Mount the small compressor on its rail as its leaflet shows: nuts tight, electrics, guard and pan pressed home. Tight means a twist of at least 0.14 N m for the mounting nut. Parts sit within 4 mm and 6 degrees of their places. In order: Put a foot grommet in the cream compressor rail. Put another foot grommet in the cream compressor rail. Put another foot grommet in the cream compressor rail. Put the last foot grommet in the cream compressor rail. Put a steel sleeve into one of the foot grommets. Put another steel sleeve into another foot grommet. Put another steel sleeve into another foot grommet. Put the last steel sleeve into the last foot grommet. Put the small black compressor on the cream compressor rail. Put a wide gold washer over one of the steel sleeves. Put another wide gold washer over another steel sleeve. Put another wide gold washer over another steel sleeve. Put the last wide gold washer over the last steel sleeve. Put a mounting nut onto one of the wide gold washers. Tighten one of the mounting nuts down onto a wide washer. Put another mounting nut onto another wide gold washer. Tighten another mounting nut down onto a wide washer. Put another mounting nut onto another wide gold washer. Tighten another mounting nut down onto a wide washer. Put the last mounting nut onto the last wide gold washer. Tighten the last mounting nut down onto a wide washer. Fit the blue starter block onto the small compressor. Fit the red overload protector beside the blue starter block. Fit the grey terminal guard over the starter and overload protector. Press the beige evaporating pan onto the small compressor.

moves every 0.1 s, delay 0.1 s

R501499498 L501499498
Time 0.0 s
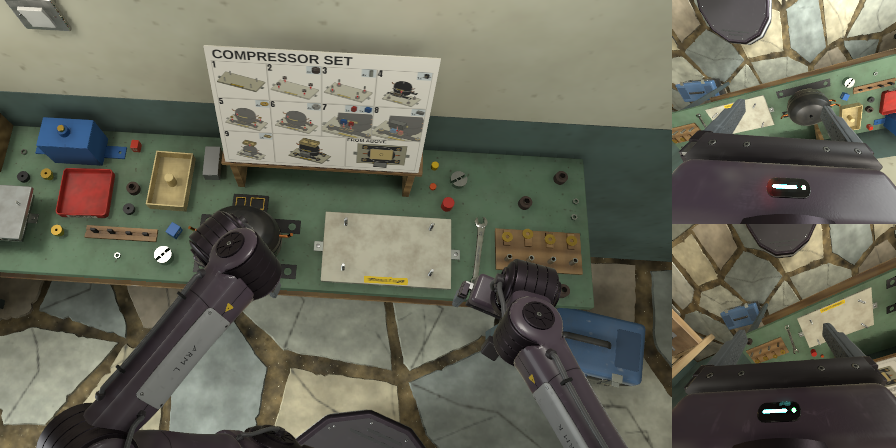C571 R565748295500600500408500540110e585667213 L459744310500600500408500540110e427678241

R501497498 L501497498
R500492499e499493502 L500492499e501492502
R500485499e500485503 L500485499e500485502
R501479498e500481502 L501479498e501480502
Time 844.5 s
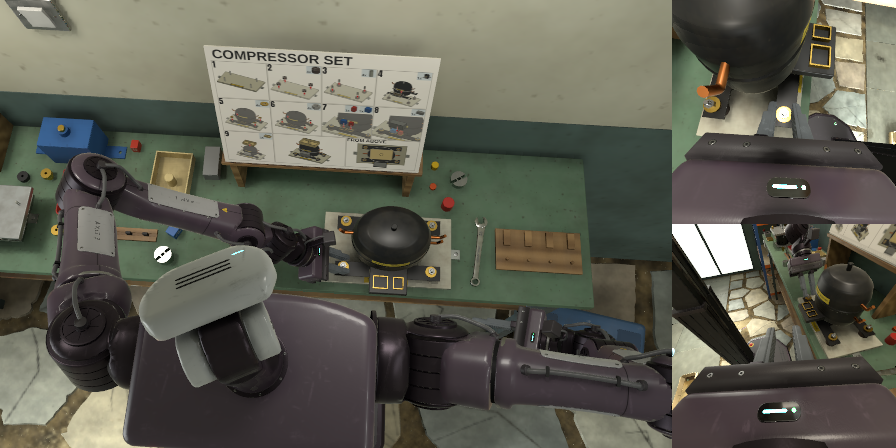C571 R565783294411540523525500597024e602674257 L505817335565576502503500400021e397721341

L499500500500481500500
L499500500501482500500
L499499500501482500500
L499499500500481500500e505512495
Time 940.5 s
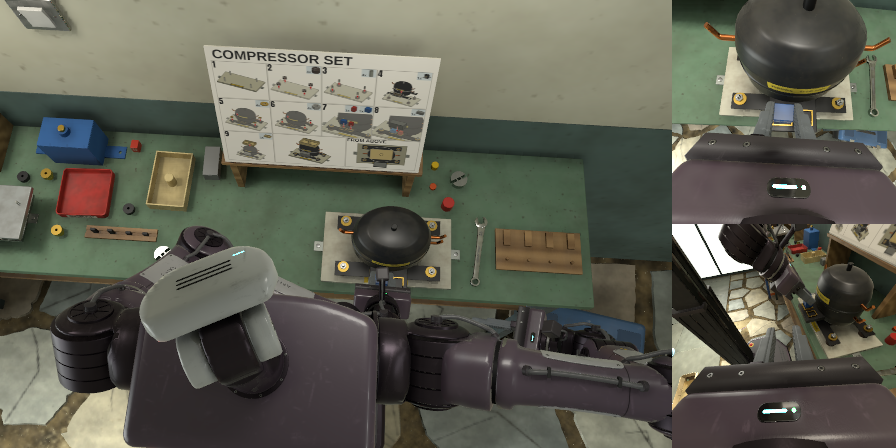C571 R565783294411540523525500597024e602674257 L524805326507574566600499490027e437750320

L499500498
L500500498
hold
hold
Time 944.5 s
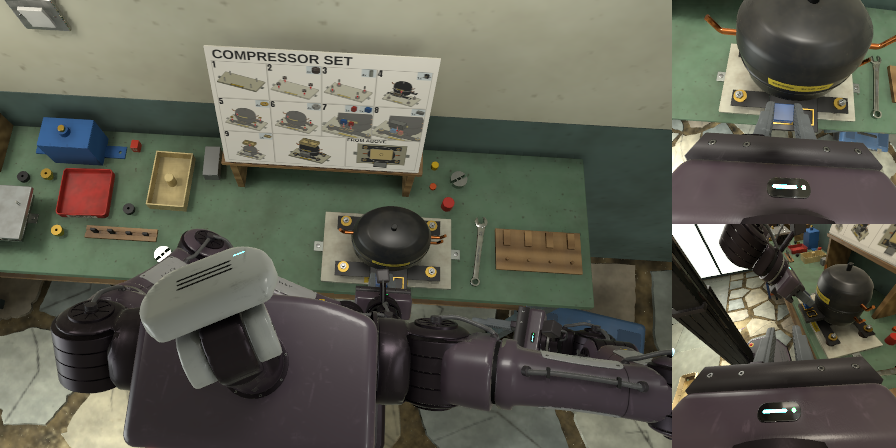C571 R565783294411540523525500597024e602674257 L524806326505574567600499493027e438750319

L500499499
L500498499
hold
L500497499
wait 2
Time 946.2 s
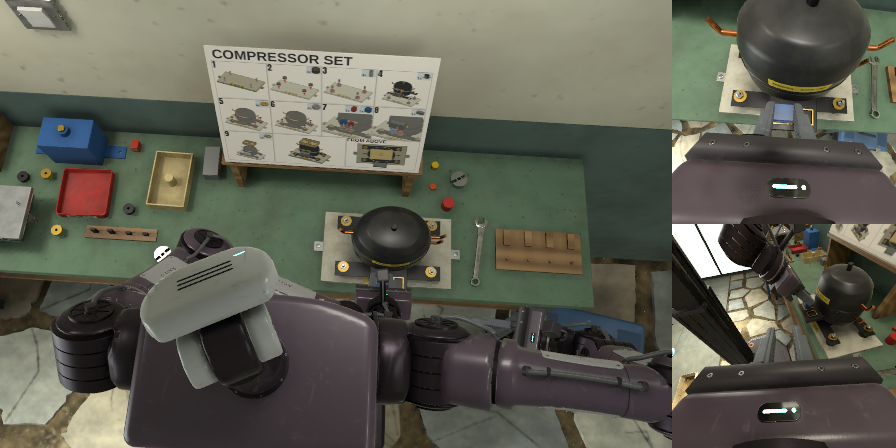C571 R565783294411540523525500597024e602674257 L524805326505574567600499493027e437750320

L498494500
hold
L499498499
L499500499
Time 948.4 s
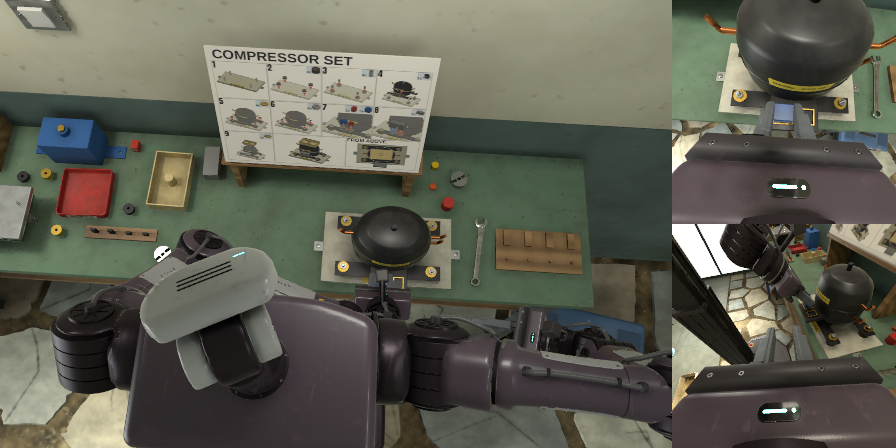C571 R565783294411540523525500597024e602674257 L523806326505574567600499493027e437751320

L499501500
L499502500
L499502500
L499502500
L499503500
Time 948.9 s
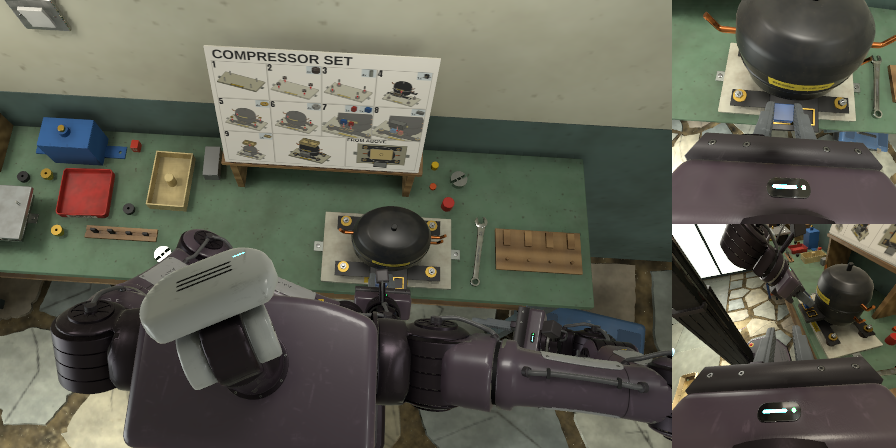C571 R565783294411540523525500597024e602674257 L524807326505574567600500493027e438751319

hold
L499504500
hold
hold
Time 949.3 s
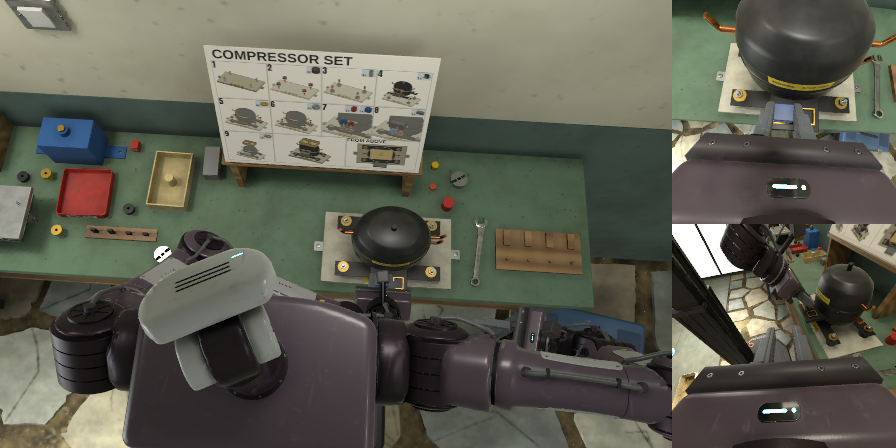C571 R565783294411540523525500597024e602674257 L524807326505574567600500493027e438751319

L498505501
L498506501
L498507501
L498508501
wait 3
L498509501
L497510501
L497511501
L497512501
L497513501
hold
hold
L497511501
L497510501
L497508501
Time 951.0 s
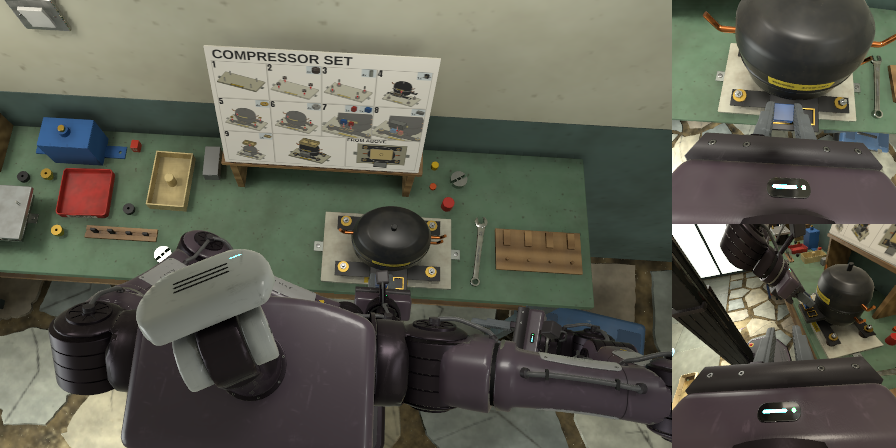C571 R565783294411540523525500597024e602674257 L524807326505574567600499493027e438751319

L497506500
L497505500
L497503500
L498501500
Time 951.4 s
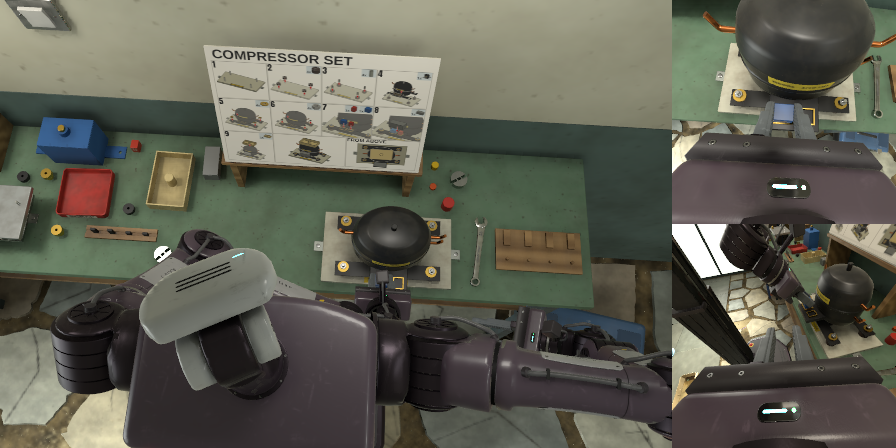C571 R565783294411540523525500597024e602674257 L524807326505574567600499493027e437751320

L498500500
hold
hold
L498499500
hold
L498498499
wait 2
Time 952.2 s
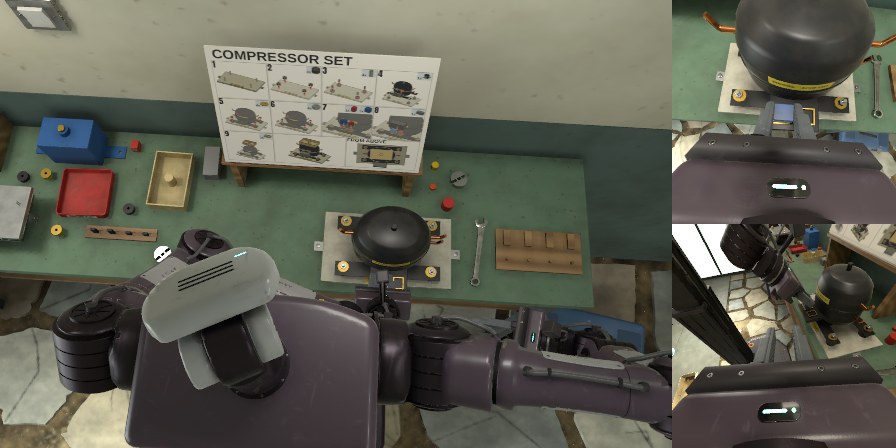C571 R565783294411540523525500597024e602674257 L524807326505574567600499493027e437751320

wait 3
L498497500
L498496500
hold
L498499499
hold
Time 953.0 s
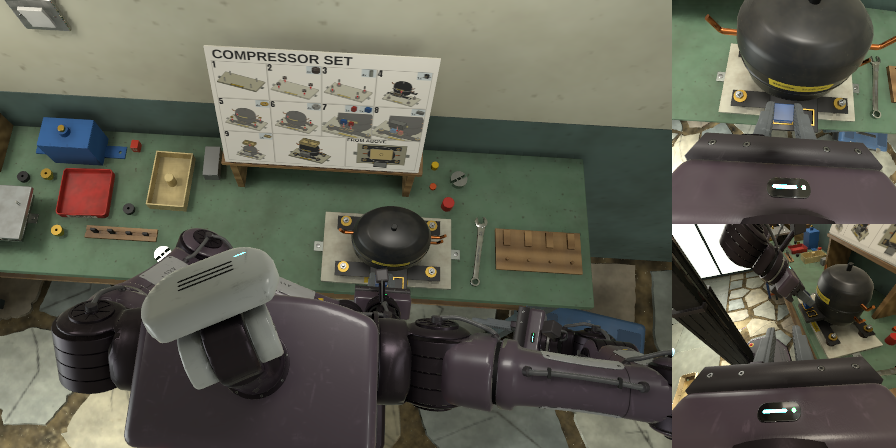C571 R565783294411540523525500597024e602674257 L523806326506574566600499493027e437750320

hold
L498500499500500501509
hold
L498498499
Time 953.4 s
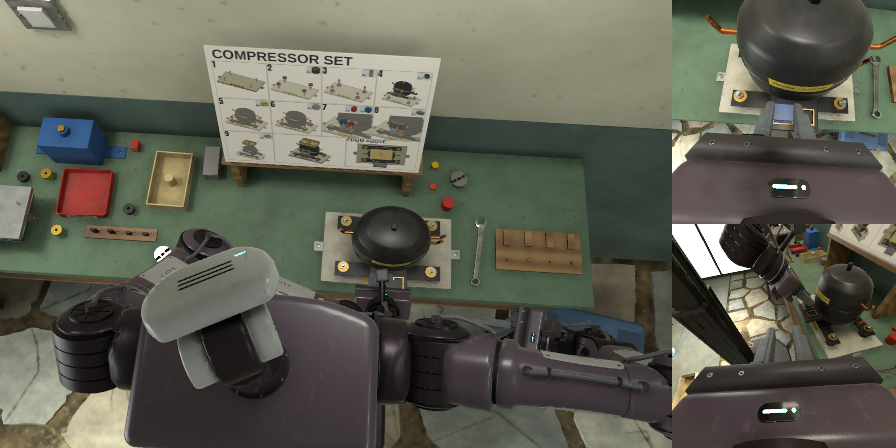C571 R565783294411540523525500597024e602674257 L523806326505575566600499493027e437751320

L498497499
L498497499
L498497499501500500509
L499496499501500500509
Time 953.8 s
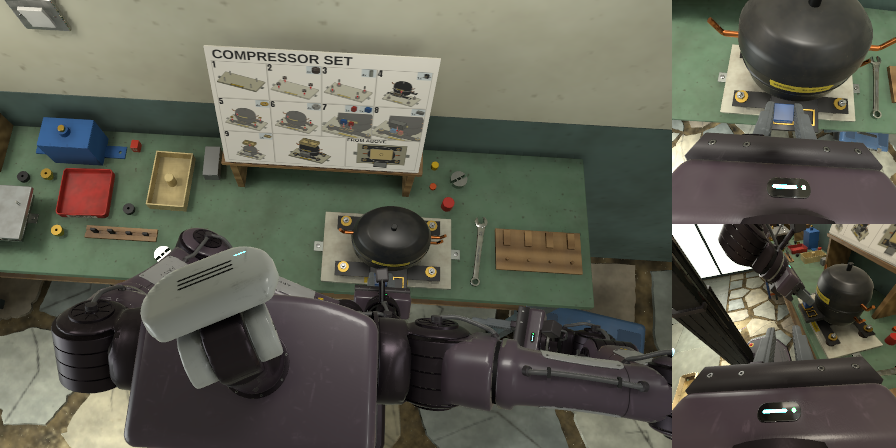C571 R565783294411540523525500597024e602674257 L523805326505574567600500493027e437750320

L500496499500500500509
L499498499500500500509
hold
L499499500500500499509
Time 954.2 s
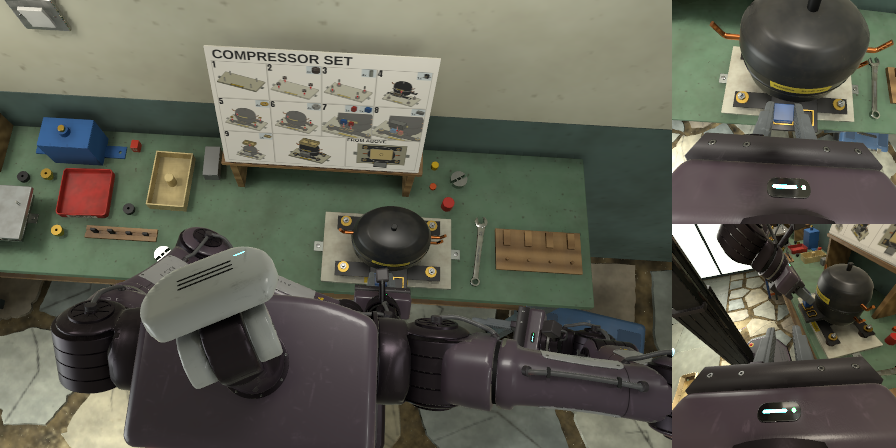C571 R565783294411540523525500597024e602674257 L523805326505574567600500493028e437750320

hold
L499499499500500500500
L499499498500500500490
hold
L499500499
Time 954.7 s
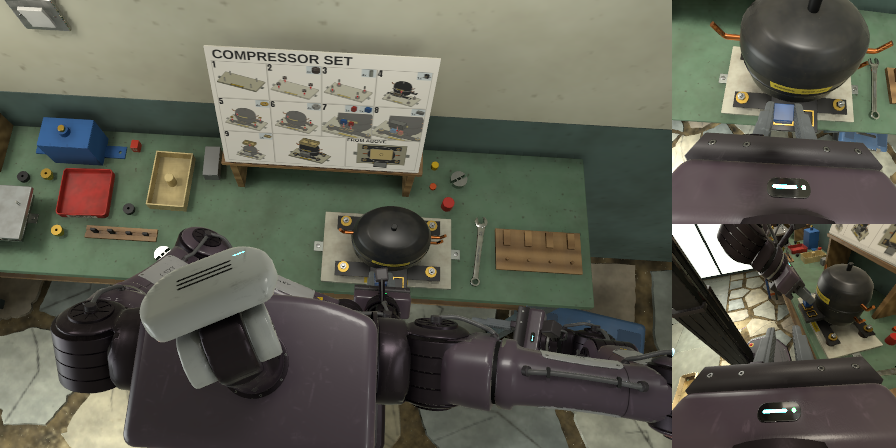C571 R565783294411540523525500597024e602674257 L523804326505574567600499493028e437750320

hold
L499500499
L499501499
L500502499
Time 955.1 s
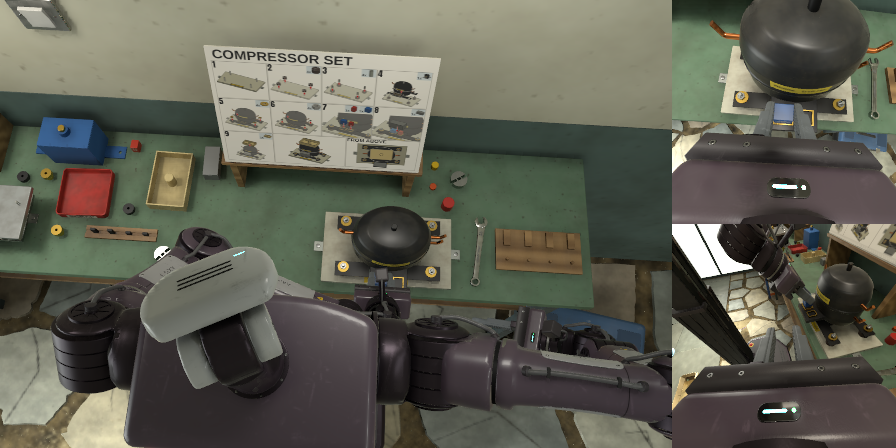C571 R565783294411540523525500597024e602674257 L523805326505574567600499493027e437750320

L499502499
L499502499
hold
L499501499
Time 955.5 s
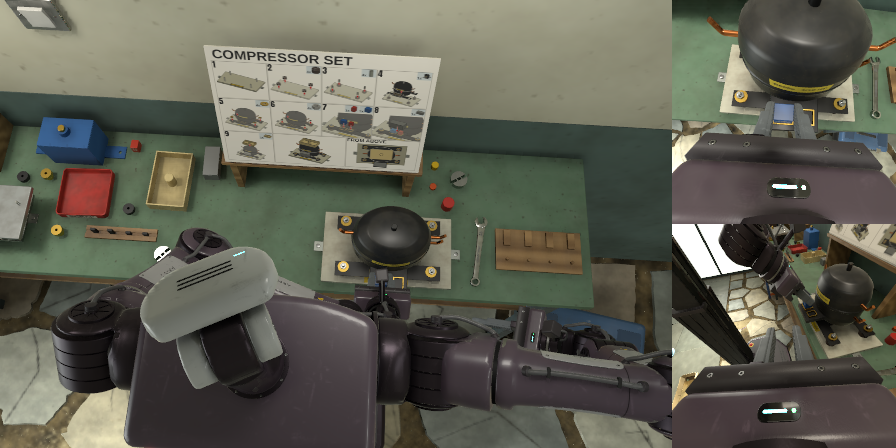C571 R565783294411540523525500597024e602674257 L523806326505574567600499493027e437750320

hold
hold
hold
L498500499
L498501499
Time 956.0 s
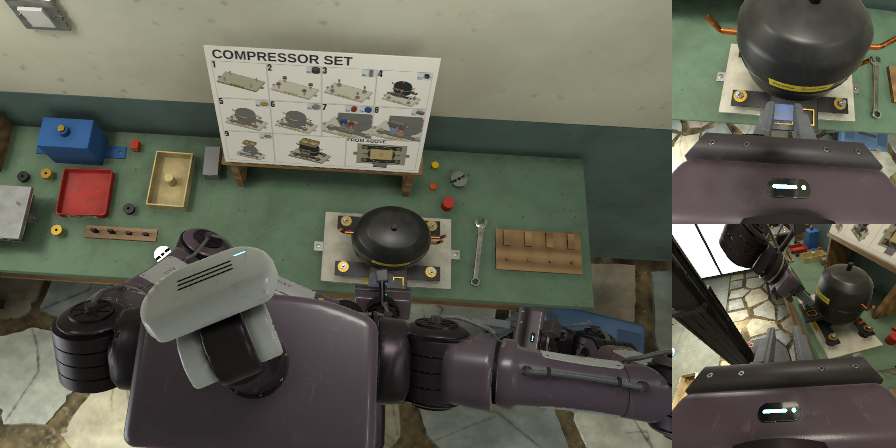C571 R565783294411540523525500597024e602674257 L523806326505574567600499493027e437750320

hold
L499501500
L499501500
L498501499
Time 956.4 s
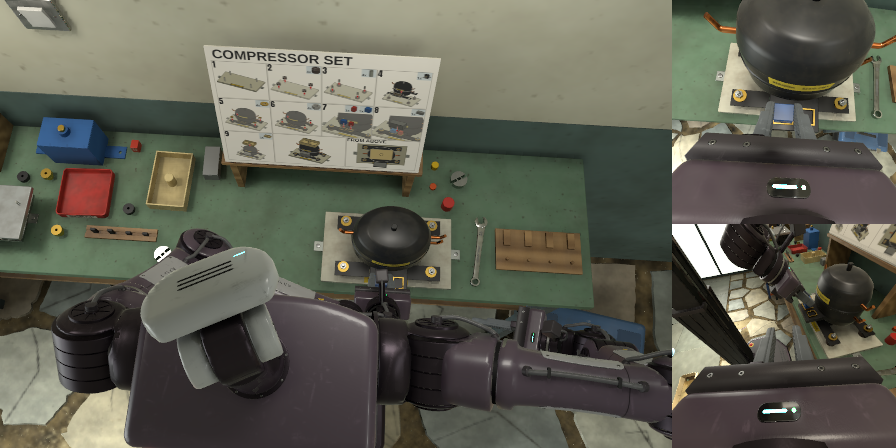C571 R565783294411540523525500597024e602674257 L523807326505574567600499493027e437751320

hold
hold
L498501499
L498502500
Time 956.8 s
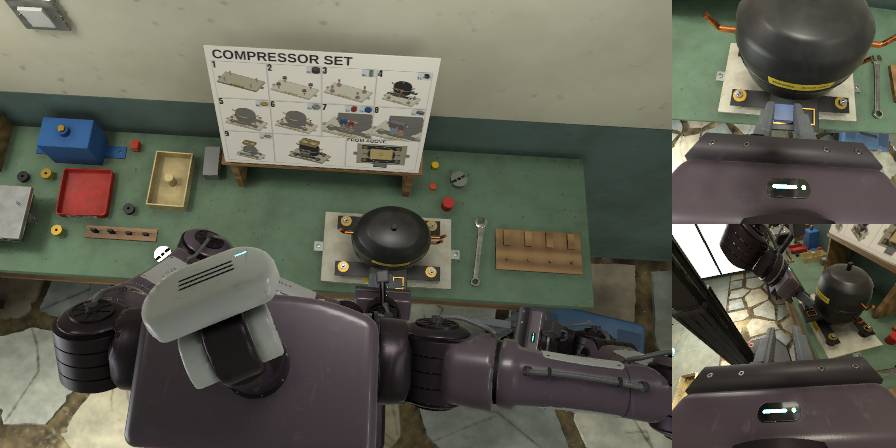C571 R565783294411540523525500597024e602674257 L523807326505574567600499493027e437751320

hold
L498503499
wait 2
L498505500
L498506500
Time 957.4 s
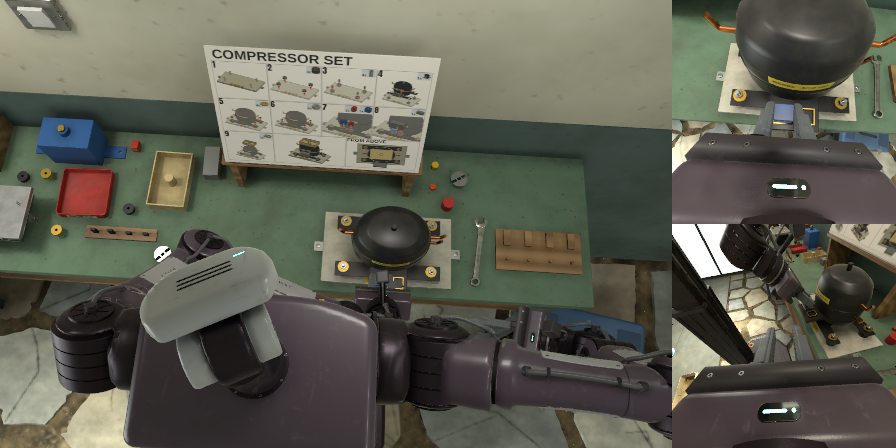C571 R565783294411540523525500597024e602674257 L523807326505574567600500493027e438750319

L498507500
L498508500
L498509500
L498510500
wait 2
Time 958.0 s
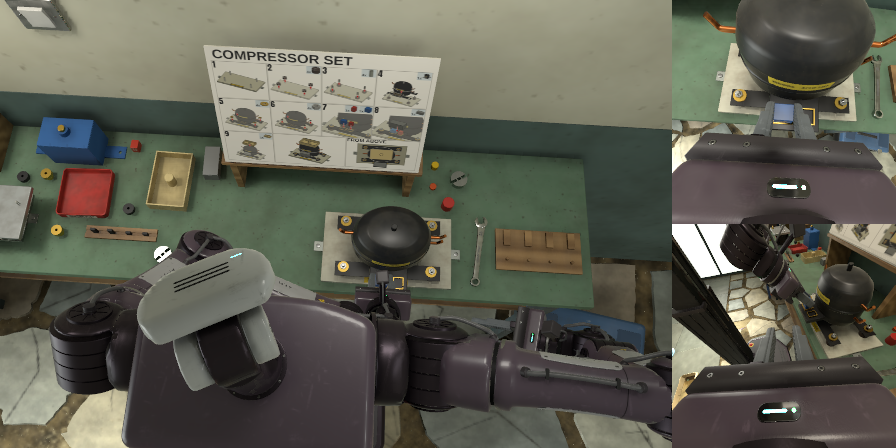C571 R565783294411540523525500597024e602674257 L524807326505574567600500493027e438750319

L498509500
L497507500
L497505500
L497503499
L497502499
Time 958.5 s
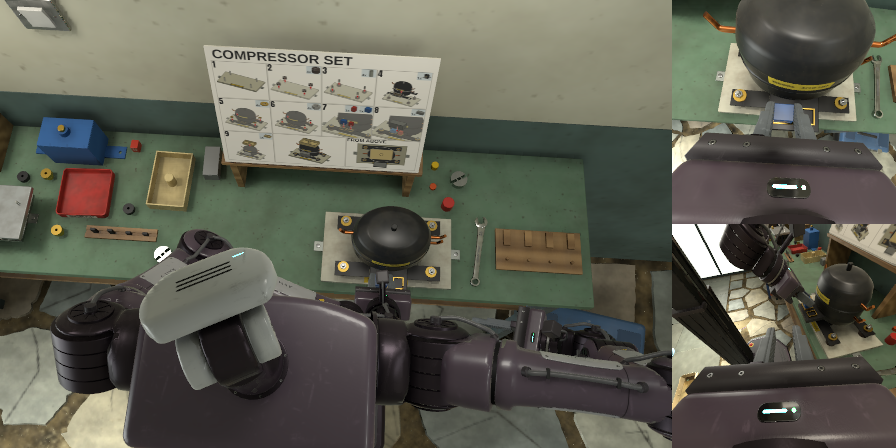C571 R565783294411540523525500597024e602674257 L524807326505574567600499493027e437751320

L497500499
hold
hold
L498500499500500500509
hold
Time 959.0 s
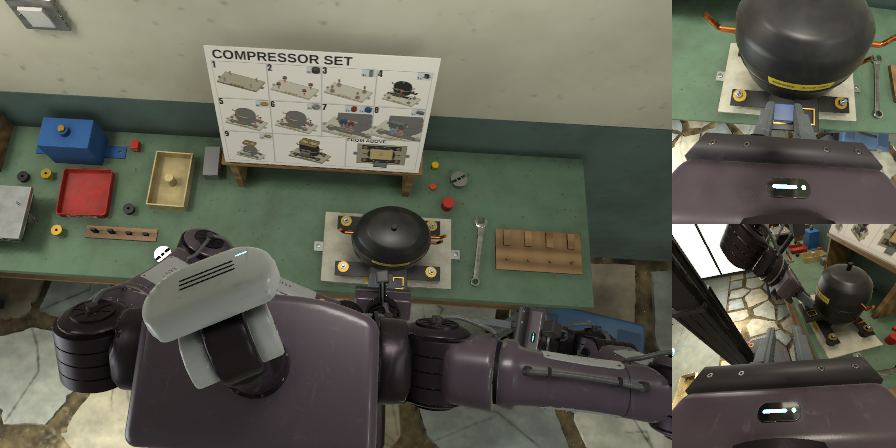C571 R565783294411540523525500597024e602674257 L524807326505574567600500493027e437751320

hold
L498500499500500500509
L498500499500500500509
L498500499500500500509
L497499499500500500509
hold
L497498499500500500509
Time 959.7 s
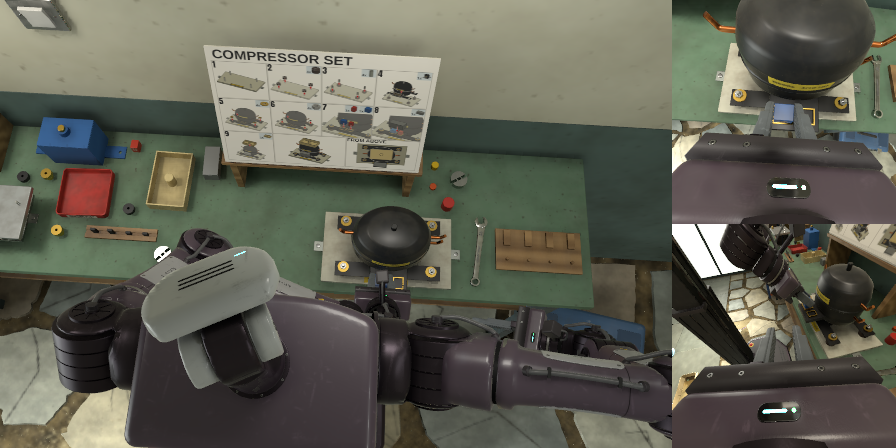C571 R565783294411540523525500597024e602674257 L523807326505574567600499493028e437751320

R498499499 L497497499
L498496499
L498496499500500500509
L498496499500500500509
L498496499
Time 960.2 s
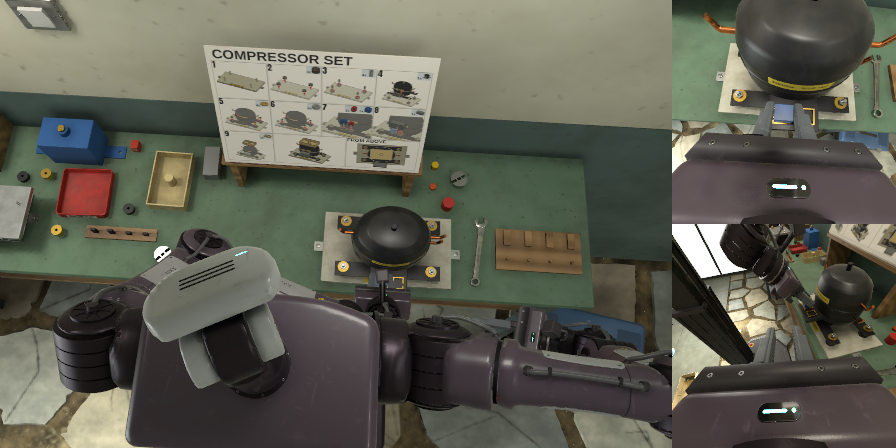C571 R565783294411540523525500597024e602674257 L523807326505574567600499493028e437751320

L498496499
hold
hold
hold
L498498499501499500515
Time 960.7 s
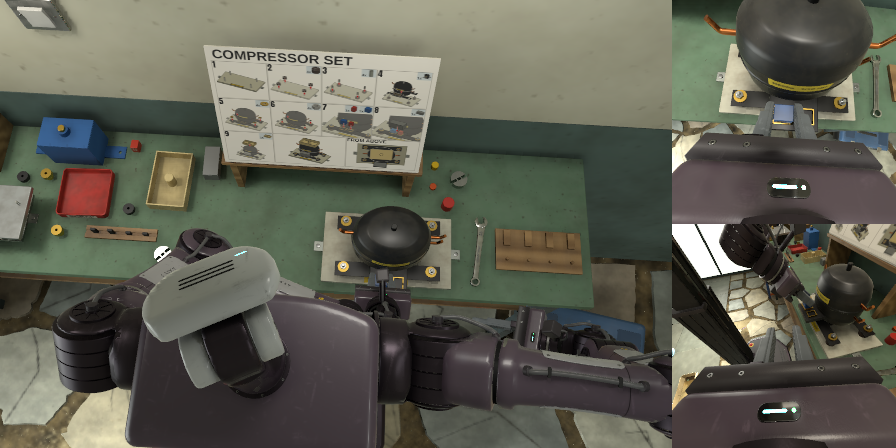C571 R565783294411540523525500597024e602674257 L523806326505575566600500492028e437751320

L498498499501499500507
hold
hold
hold
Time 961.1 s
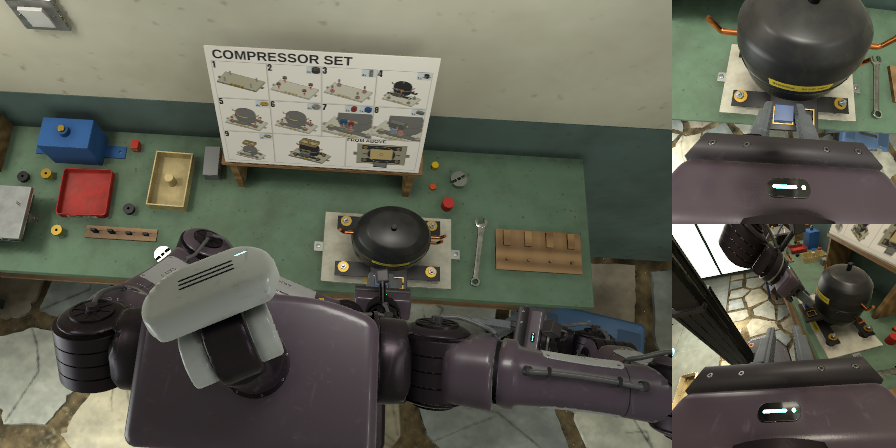C571 R565783294411540523525500597024e602674257 L523806326505574567600500493039e437750320

hold
hold
L499499499
hold
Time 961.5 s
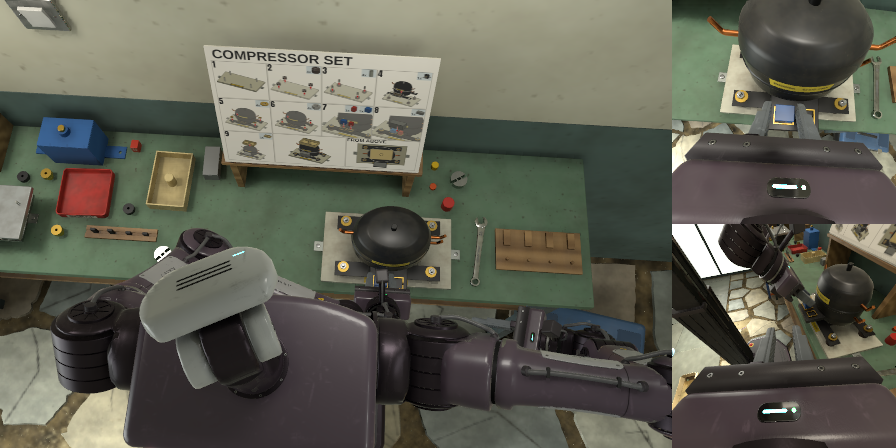C571 R565783294411540523525500597024e602674257 L523806326505574567600500493035e437750320

hold
hold
L499492495
L498484490
L490478487
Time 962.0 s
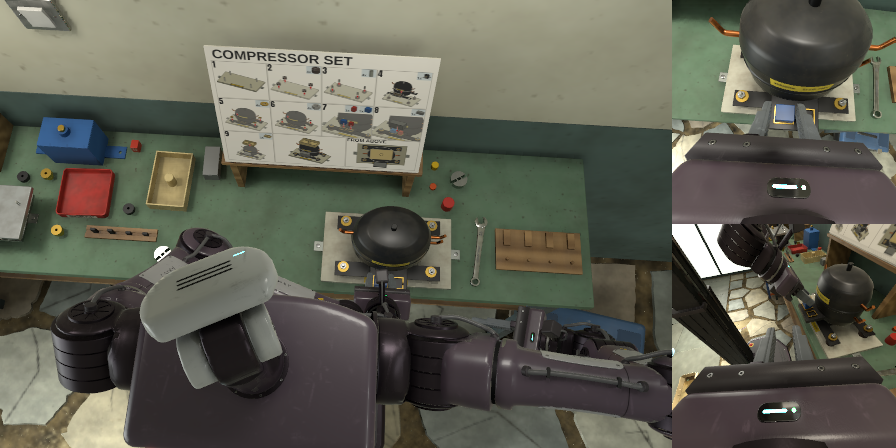C571 R565783294411540523525500597024e602674257 L523805325505574567600500493035e437750320

L481477487499500500500
L468484491
L457491496499499500500
L453495499
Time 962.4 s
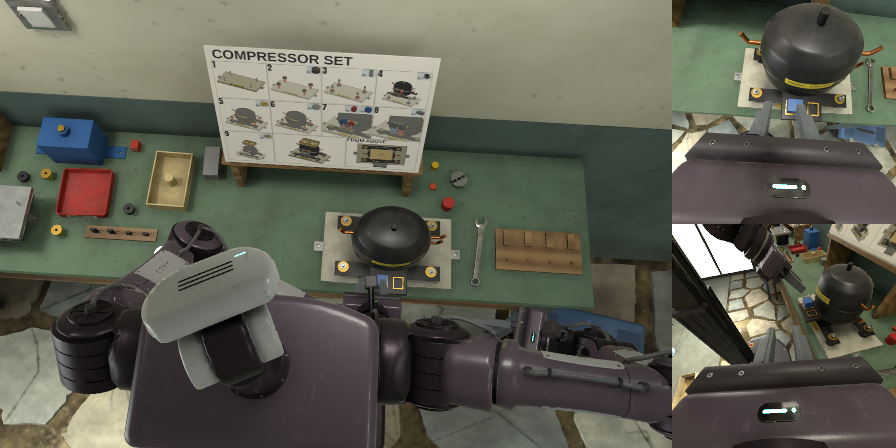C571 R565783294411540523525500597024e602674257 L513795320505575566600499493035e428748326

L452496500499499501500
L453497503498499501500
L454498506
L456499512
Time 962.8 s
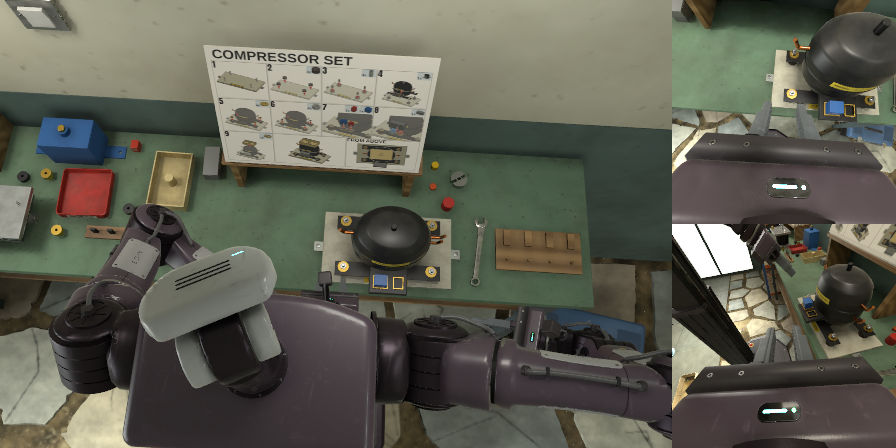C571 R565783294411540523525500597024e602674257 L494794321504577564600499494035e414744330

L457501517499499501500e457479506
L458502520e455478501
L458501521e453477497
L459501520499500500500e454476493
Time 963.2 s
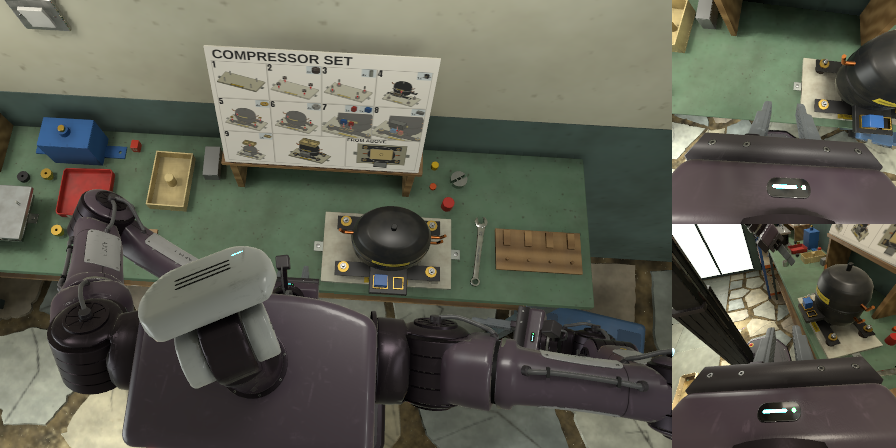C571 R565783294411540523525500597024e602674257 L473794329503577563600500495035e389732332

L460501520e455475488
L460500520
L459500520
L458501520499500500500
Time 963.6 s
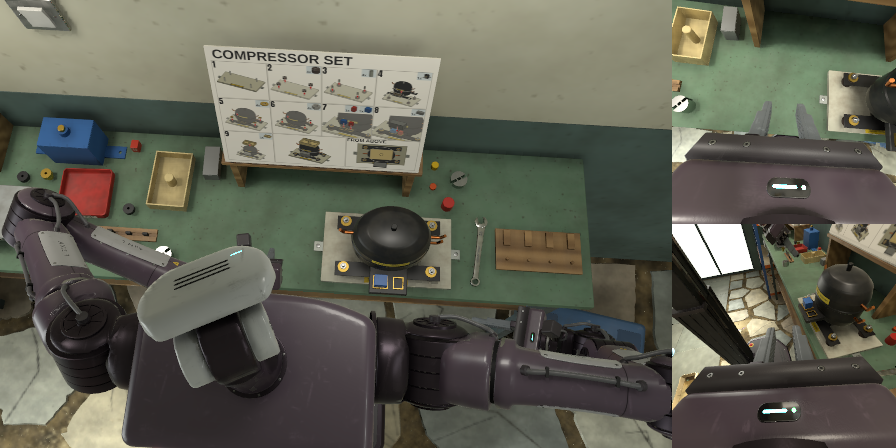C571 R565783294411540523525500597024e602674257 L455795339504578562600500495035e369719325

L458501520
L458501519499500500500
L459500521e468489450
L457502520
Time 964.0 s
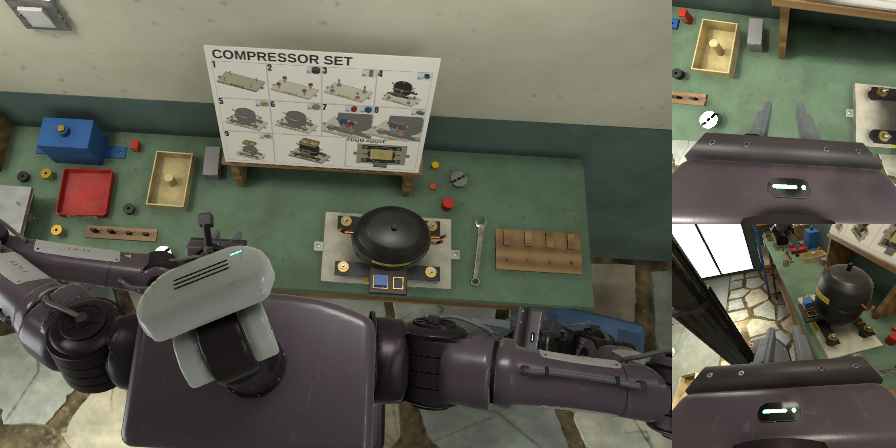C571 R565783294411540523525500597024e602674257 L439795347504579561600499495035e355714310

L458502520499500500500
L459501520
L459501520
L459501520499500500500
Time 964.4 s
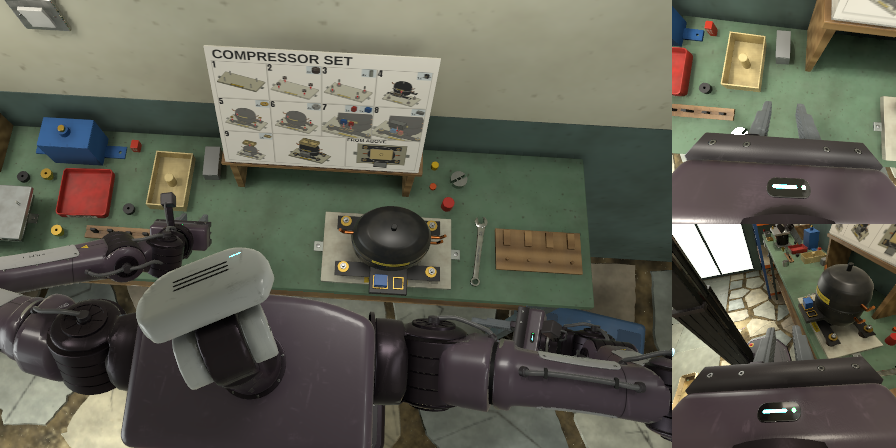C571 R565783294411540523525500597024e602674257 L418796358504580560600500495035e346704292

L458501520
L458501521
L460501522499500500500
L465504526
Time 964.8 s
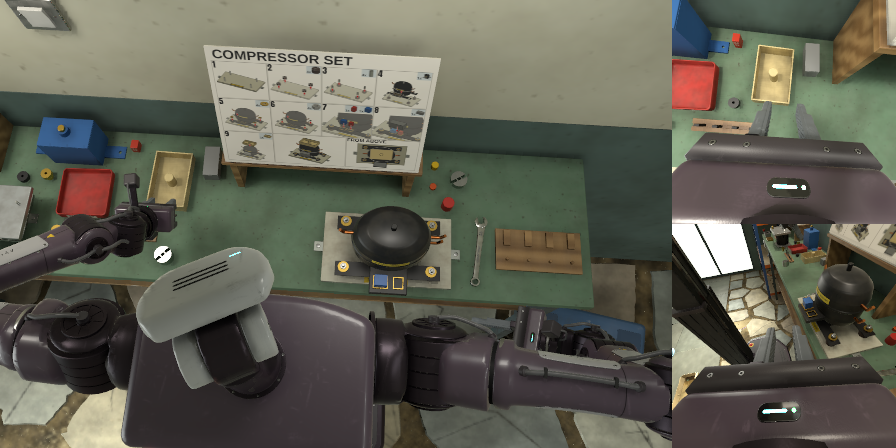C571 R565783294411540523525500597024e602674257 L400797367504581559600499494035e344699286

L472507531
L478511535
L480512538
L481513539499500501500
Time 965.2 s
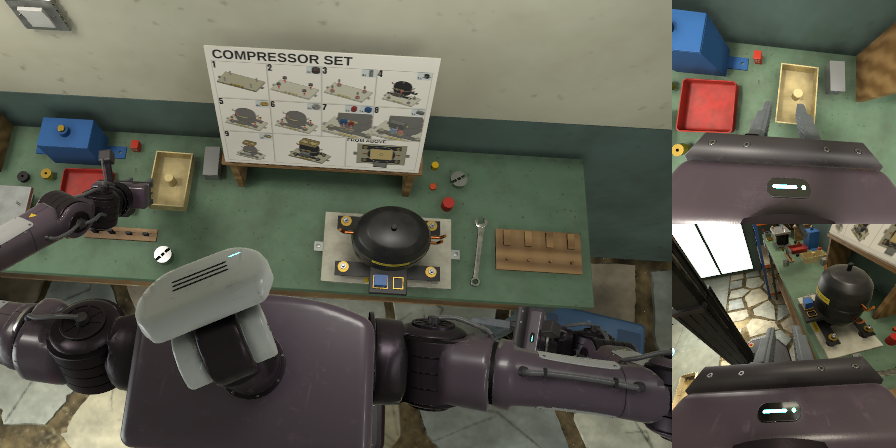C571 R565783294411540523525500597024e602674257 L388801382504581559600499494035e346703293

L482513540e511510530
L483512539
L483512539
L485517537
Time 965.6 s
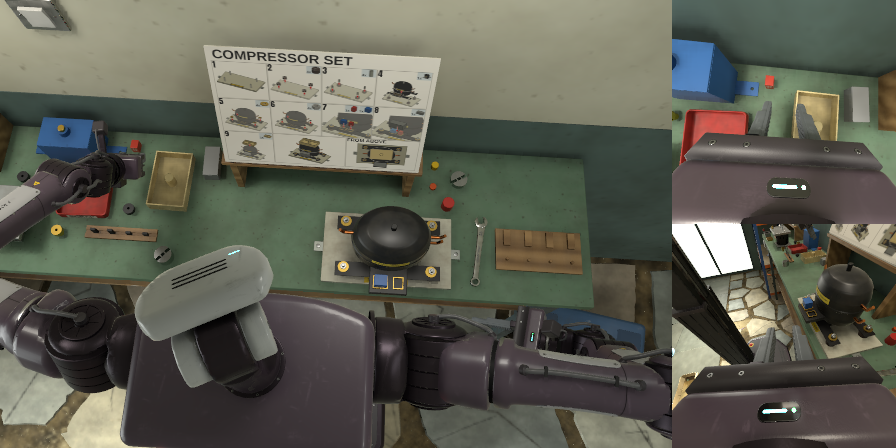C571 R565783294411540523525500597024e602674257 L380807401503582558600500494035e351708305

L488519534500500500500
L493517525
L497513516
L499507507
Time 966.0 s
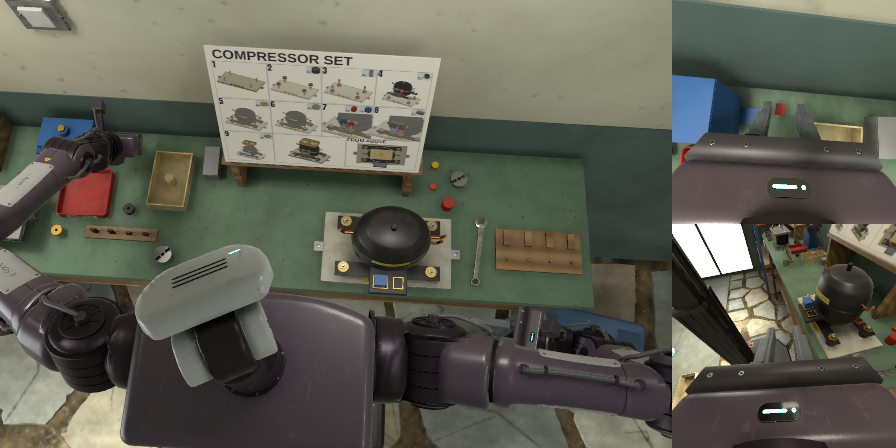C571 R565783294411540523525500597024e602674257 L376815415504582557600500494035e359714315

hold
hold
hold
hold
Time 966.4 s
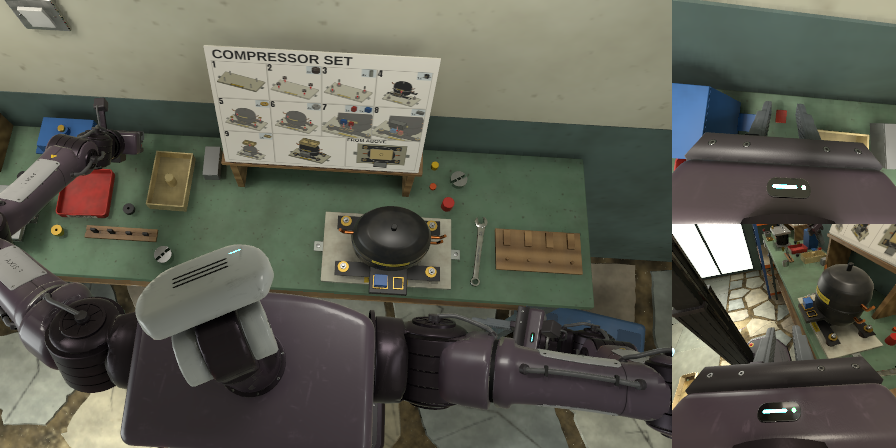C571 R565783294411540523525500597024e602674257 L376816416503582557600500494035e359714316

hold
hold
L501500499
hold
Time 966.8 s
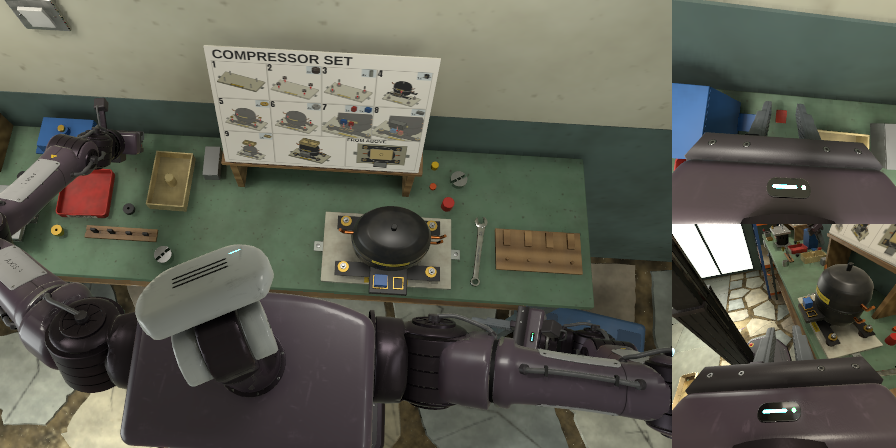C571 R565783294411540523525500597024e602674257 L376816416503582557600500494035e359715316

hold
hold
L500501499500500500493
L499503498
L499506497500501500500
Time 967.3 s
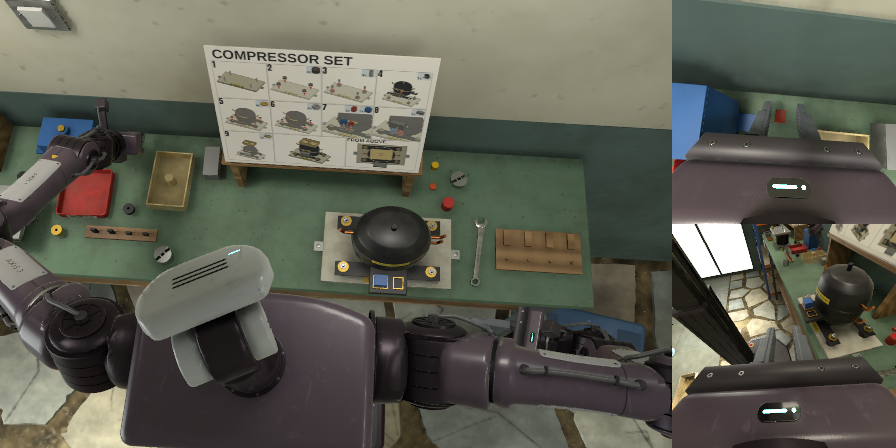C571 R565783294411540523525500597024e602674257 L376817416503582557600500494035e360715316

L498508497
L498508498500501500500
L498508498
L499509499
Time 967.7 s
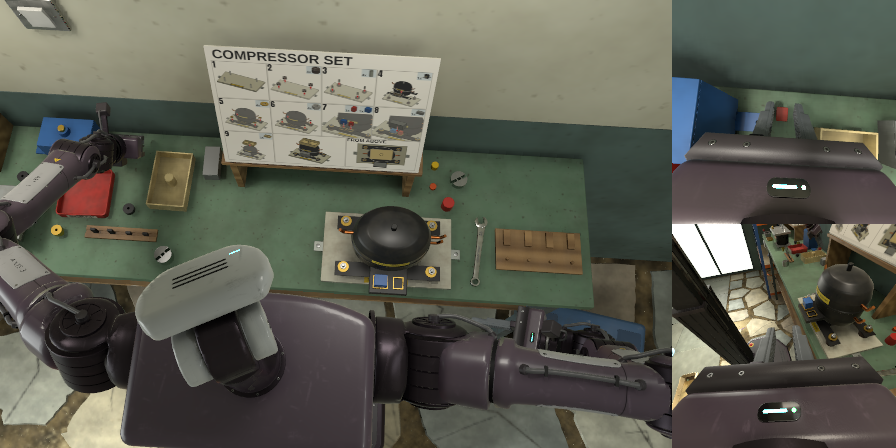C571 R565783294411540523525500597024e602674257 L375821415504582557600500493028e361717317

L500509499
L500507499
L499504499
hold
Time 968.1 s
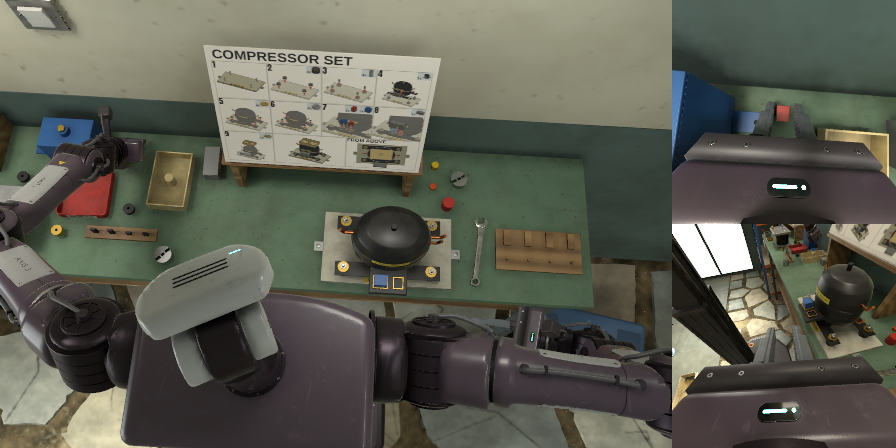C571 R565783294411540523525500597024e602674257 L375824415504582557600500493028e362719318

L500500499
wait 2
L499499498
hold
L499499498
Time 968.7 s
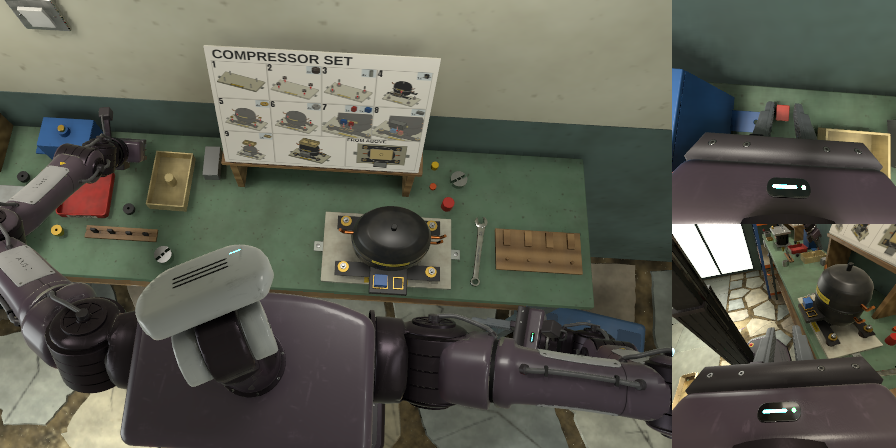C571 R565783294411540523525500597024e602674257 L375825415504582557600500493028e362719317

L499499498
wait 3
L499500499500500500472
hold
L500499499
hold
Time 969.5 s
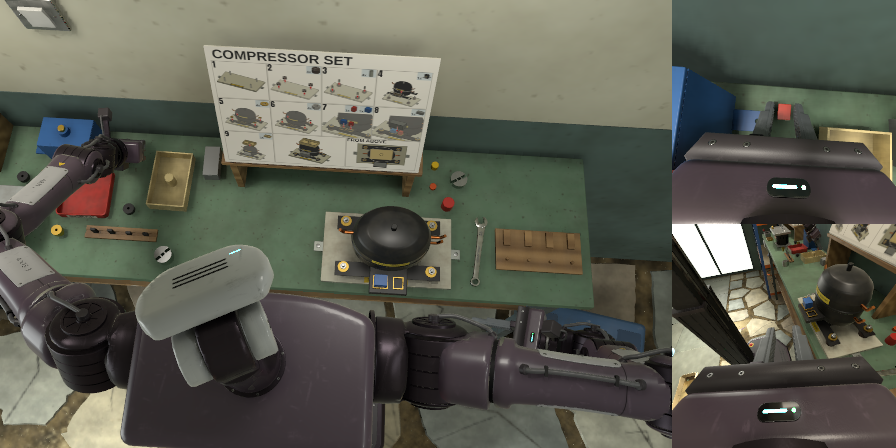C571 R565783294411540523525500597024e602674257 L375825415504582557600500493028e362719317

hold
hold
hold
hold
L500494498
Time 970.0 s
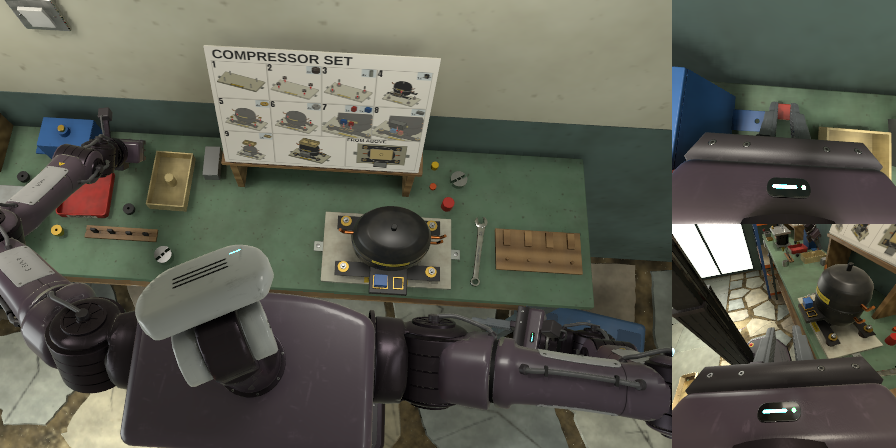C571 R565783294411540523525500597024e602674257 L375825415504582557600500493017e362719317

L500487496
L502480490
L506476484
L509475476500499499500
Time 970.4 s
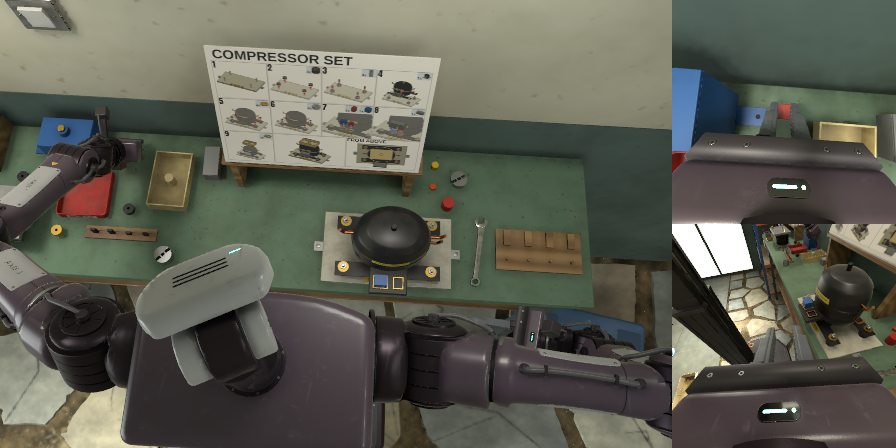C571 R565783294411540523525500597024e602674257 L376817411504582557600500493017e357714312

L512476470
L513478467500499500500
L514480467500498500500
L515482468
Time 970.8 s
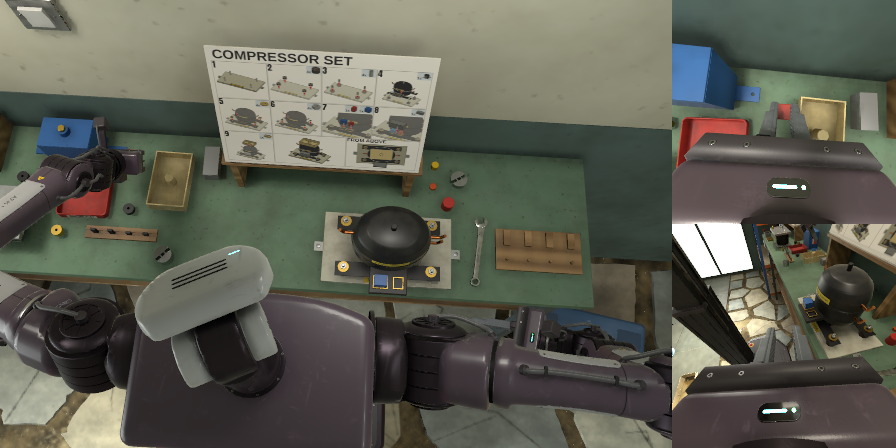C571 R565783294411540523525500597024e602674257 L381808399503582557600500495017e351708304

L517484468500499500500
L522487468500498500500
L525491469
L527495470500498500500
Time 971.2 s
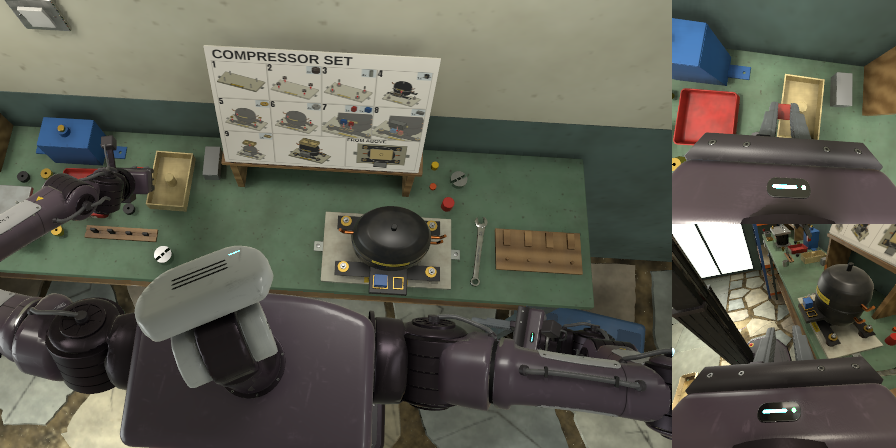C571 R565783294411540523525500597024e602674257 L390801384502582558600500497017e347704295

L528497470
L529498470500498500500
L528497470
L528497470500498500500e502502505
